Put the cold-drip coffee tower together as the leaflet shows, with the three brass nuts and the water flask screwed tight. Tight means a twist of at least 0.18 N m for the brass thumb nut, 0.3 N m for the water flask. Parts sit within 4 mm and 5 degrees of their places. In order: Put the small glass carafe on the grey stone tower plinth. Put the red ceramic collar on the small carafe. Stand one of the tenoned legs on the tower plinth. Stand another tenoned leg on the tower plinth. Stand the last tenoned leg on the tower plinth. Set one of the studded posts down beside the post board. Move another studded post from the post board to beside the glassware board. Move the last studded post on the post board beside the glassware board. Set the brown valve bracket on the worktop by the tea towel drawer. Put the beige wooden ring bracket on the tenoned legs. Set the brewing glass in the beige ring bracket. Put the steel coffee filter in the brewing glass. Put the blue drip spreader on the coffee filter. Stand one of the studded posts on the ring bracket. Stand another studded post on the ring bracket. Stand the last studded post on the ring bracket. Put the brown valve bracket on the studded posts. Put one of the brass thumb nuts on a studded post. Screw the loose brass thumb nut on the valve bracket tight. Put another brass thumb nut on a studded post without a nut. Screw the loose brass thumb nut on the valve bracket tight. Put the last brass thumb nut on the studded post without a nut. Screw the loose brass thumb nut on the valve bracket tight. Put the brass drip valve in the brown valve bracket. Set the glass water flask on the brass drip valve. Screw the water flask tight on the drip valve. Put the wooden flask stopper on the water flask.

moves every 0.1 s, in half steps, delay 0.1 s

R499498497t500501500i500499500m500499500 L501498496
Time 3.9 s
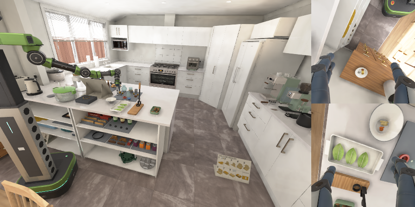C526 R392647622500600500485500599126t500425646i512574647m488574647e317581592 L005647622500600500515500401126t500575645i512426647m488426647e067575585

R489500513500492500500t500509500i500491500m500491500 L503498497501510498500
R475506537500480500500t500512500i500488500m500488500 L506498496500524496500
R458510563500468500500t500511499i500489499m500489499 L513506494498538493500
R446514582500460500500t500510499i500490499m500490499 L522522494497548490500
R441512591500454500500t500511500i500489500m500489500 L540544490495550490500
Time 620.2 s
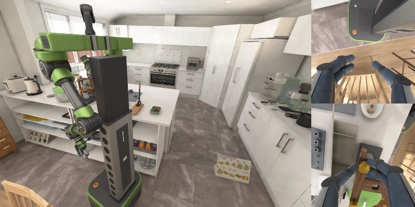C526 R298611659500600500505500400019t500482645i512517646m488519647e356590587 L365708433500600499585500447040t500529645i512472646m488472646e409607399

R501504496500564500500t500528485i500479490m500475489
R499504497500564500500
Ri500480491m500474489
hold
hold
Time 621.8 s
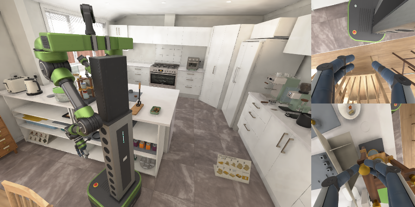C526 R298612659500600500454500411014t500484644i512511644m488519647e351582588 L365708433500600500585500447040t500529645i512472646m488472646e409607399

hold
R498502499500492500500
R499502497500482500500t500520490i500491496m500478491
R499502497500482500500t500507498i500497499m500492498
Rt500499500i500501500m500501500
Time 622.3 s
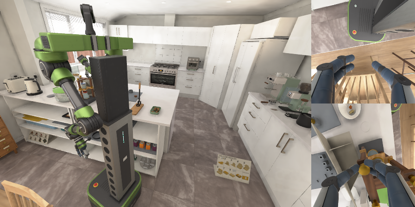C526 R298612659500600500457500410014t500484644i512511645m488519647e351583588 L365708433500600500585500447040t500529645i512472646m488472646e409607399

Rt500498500i500502500m500502500
R499504497501498498500t500498500i500503500m500503500
Rt500497500i500504500m500504500
Rt500487500i500518501m500511500
Rt500482500i500523501m500511500
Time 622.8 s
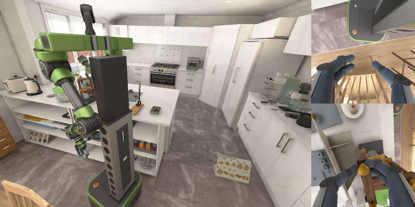C526 R298612659500600500462500408022t500479645i512514645m488523647e352584588 L365708433500600499585500447040t500529645i512472646m488472646e409607399

R503496499t500488501
Rt500496501i500507501
R503492499t500499501i500502501m500503500
R503468497
R509442499499498502500
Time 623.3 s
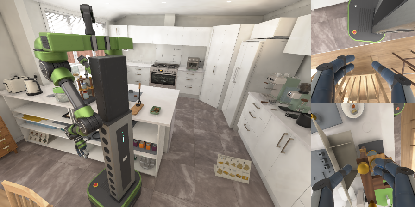C526 R297612659500600500462500408053t500464646i512535647m488534647e352584588 L365708433500600499585500447040t500529645i512472646m488472646e409607399

R535426514500494504500i500499500
R567430531499490508500
R599450548500488511500
R619472558500490511500
R625492564503492510500
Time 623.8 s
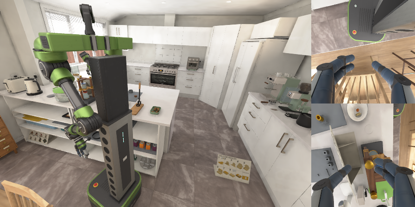C526 R305601662497600500466499406054t500464646i512535647m488535647e355584591 L365708433500600500585500447040t500529645i512472646m488472646e409607399

R626506567503492510500
R624518566505492510500
R622528566505492510500
R621536563505492510500
R617542563503494510500
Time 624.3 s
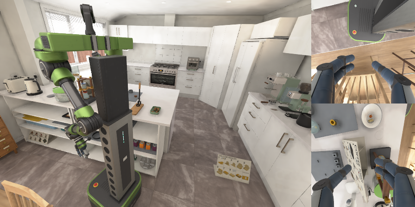C526 R329602675490599501471498404054t500464646i512535647m488535647e370593597 L365708433500600499585500447040t500529645i512472646m488472646e409607399

R615552563503494510500
R611562561503492510500
R608572560503492510500
R602580557503492510500
R596586555503492510500
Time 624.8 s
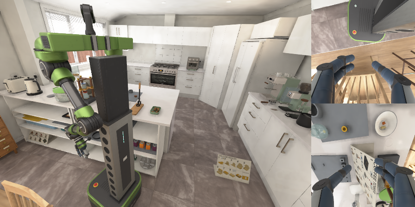C526 R351613688483599502476498403054t500464646i512535647m488535647e385599600 L365708433500600499585500447040t500529645i512472646m488472646e409607399

R592592551503492508500
R585600546503494508500
R576606541503496508500
R566616535
R555622530504498506500
